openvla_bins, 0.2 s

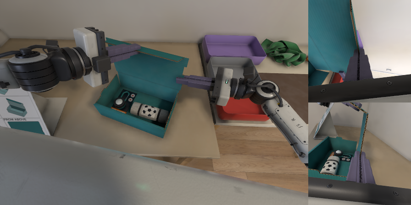R 95 -86 509, -92 -22 33, 36 -80 48, 2. L -58 -166 429, 64 -42 64, 13 -77 -63, 2. Base. Head 12 58. Camera 540, 0 -53 -85

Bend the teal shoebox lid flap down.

128 128 128 128 128 128 0 128 129 129 139 132 126 0 128 128 128 128 128
